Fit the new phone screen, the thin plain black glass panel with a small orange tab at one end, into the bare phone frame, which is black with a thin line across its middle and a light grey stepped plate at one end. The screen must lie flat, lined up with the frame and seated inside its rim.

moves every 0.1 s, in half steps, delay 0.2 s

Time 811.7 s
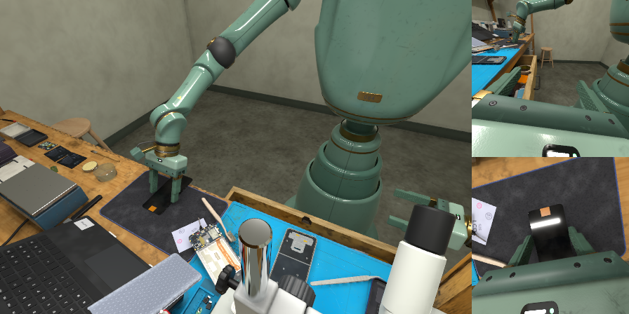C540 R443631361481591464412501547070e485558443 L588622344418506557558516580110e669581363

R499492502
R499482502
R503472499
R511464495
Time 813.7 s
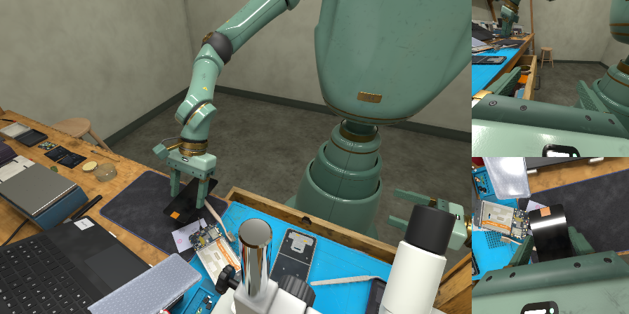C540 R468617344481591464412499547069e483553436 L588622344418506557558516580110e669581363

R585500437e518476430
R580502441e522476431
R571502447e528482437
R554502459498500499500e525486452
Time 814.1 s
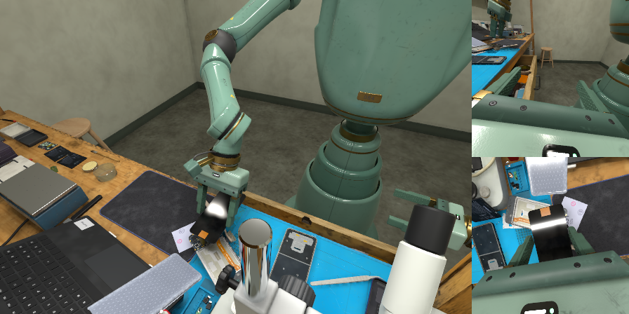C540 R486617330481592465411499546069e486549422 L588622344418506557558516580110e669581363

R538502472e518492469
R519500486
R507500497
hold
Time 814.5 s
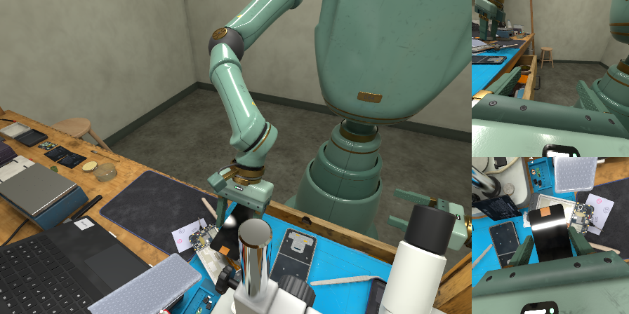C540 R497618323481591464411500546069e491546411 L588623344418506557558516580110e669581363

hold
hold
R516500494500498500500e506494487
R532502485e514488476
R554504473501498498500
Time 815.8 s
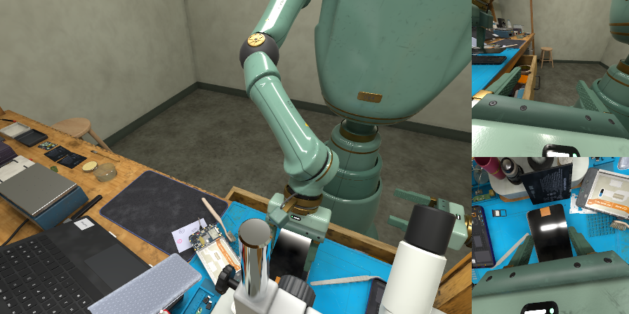C540 R525624310486593467410502543069e511546394 L588622344418506557558516580110e669581363

R502510501
hold
hold
hold
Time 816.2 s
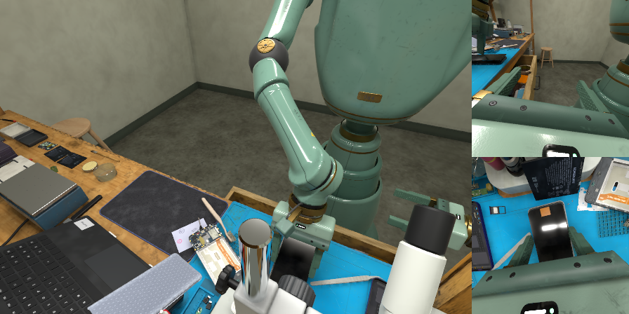C540 R526628309487593467410503543069e516549392 L588622344418506557558516580110e669581363

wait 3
R498502499
R495506497
hold
R497502501
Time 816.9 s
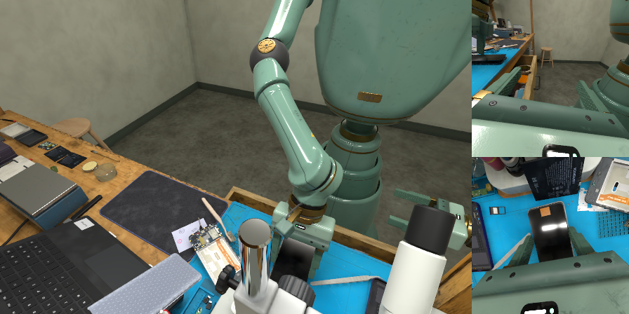C540 R526629309487593467410503543069e516549392 L588622344418506557558516580110e669581363

R497500501501500503500
R498502499502500504500
R501502498501500503500
R500502500499500502500
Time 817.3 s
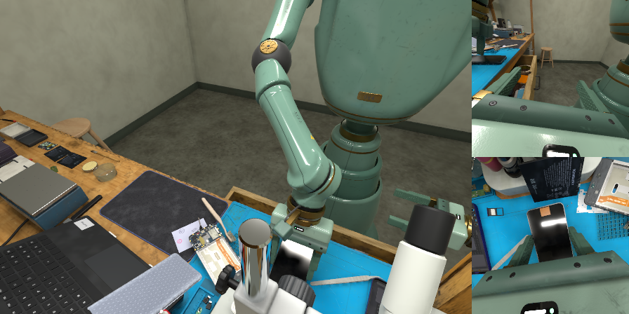C540 R525629308486593467410501543069e518549392 L588622344418506557558516580110e669581363

R499502502499500502500
hold
hold
hold
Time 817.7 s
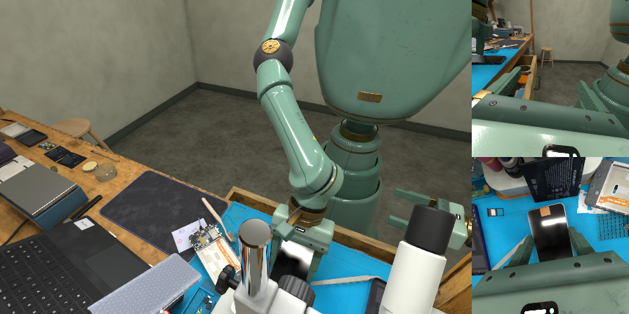C540 R525630308485593467410501543069e518549391 L588622344418506557558516580110e669581363

hold
R499500502
R499498502
hold
R499498502502502501500
R500500500
R500502500503502499500
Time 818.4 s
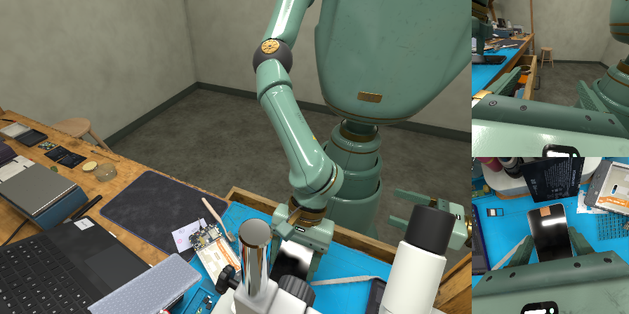C540 R525629308485593467410500543069e518549391 L588622344418506557558516580110e669581363

hold
hold
hold
hold
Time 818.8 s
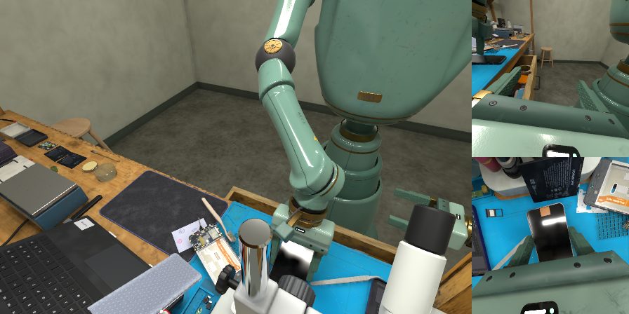C540 R525630308484594468410500544069e520549391 L588622344418506557558516580110e669581363

hold
R500500500
R500498500
R502498501500498500500
hold
R502500501501498498500
R500502500504500498500
hold
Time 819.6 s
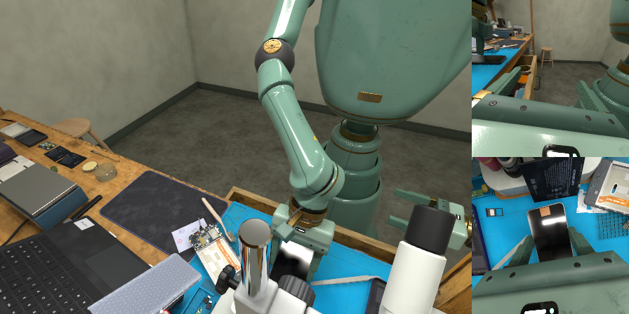C540 R525629308485594468410500543069e519549391 L588622344418506557558516580110e669581363

hold
hold
hold
hold
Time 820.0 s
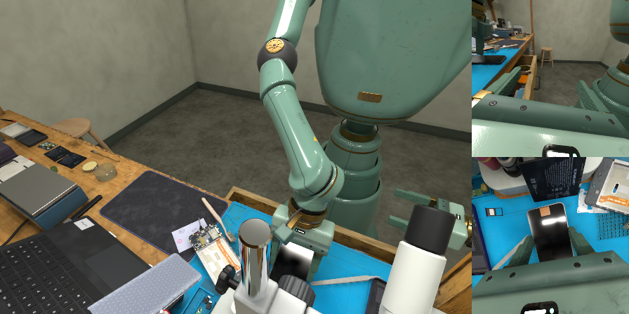C540 R525630308486594470410500543069e521549390 L588622344418506557558516580110e669581363

R499500502500500500514
hold
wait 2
R502492501499500502507
R502476501
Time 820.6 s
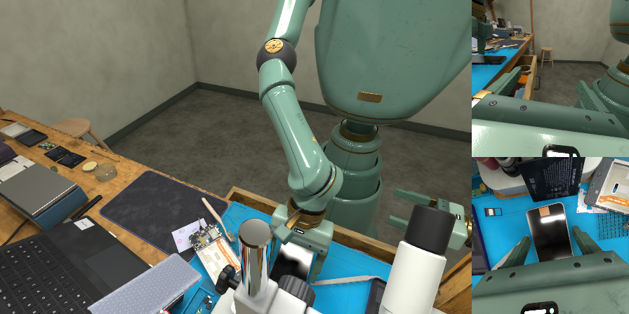C540 R525630308486594470410500543083e520549390 L588622344418506557558516580110e669581363

R502456504495498504507
R506436509492498504500e438462514
R511428519491500503506e433452513
R513428528491500503500
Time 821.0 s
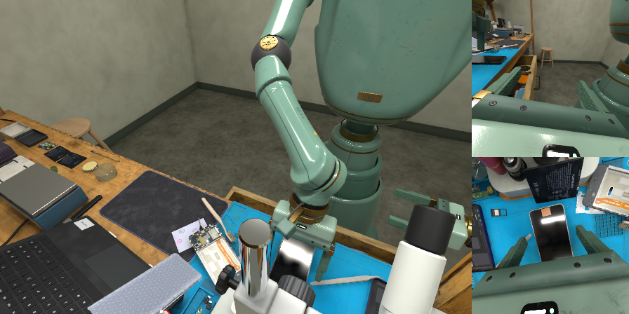C540 R525625308485593468410500543097e515546391 L588622344418506557558516580110e669581363

R513438528493498503507
R512454522494498501500e468458505
R507472514496500502500e483466501
R503488507e494484498
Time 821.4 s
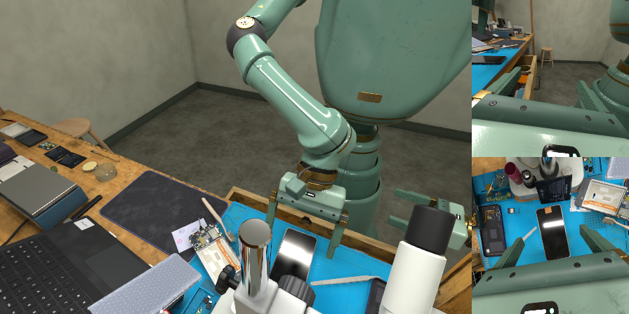C540 R528611314482591462409500542110e502537395 L588622344418506557558516580110e669581363

hold
hold
hold
hold
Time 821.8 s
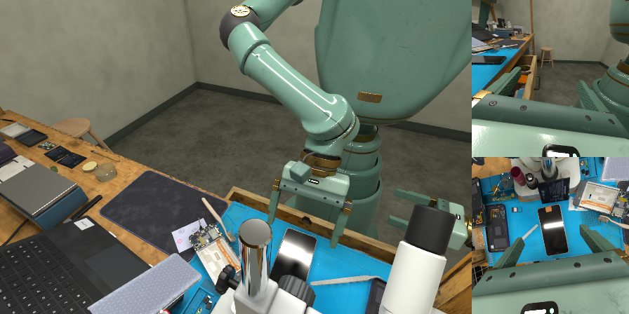C540 R528607315481590460409500542110e500533395 L588622344418506557558516580110e669581363

hold
hold
hold
hold
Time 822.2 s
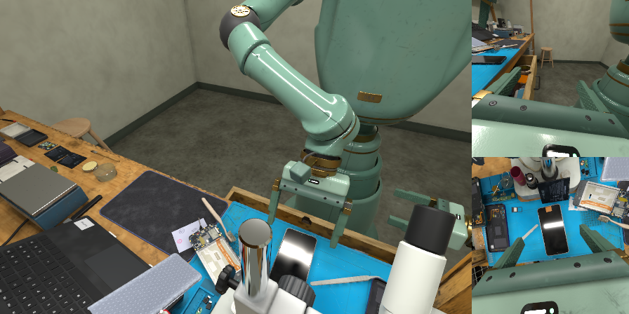C540 R528607315481590460409500542110e500533395 L588622344418506557558516580110e669581363

hold
hold
hold
hold
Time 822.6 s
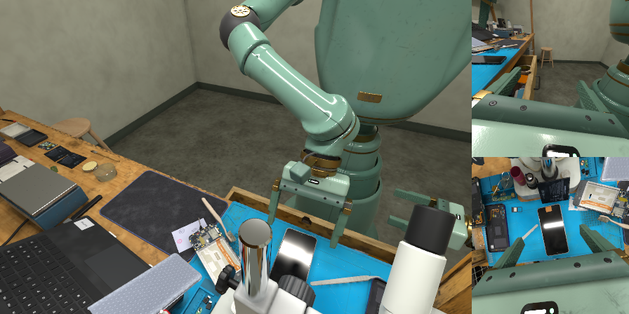C540 R528607315481590460409500542110e500533395 L588622344418506557558516580110e669581363

done
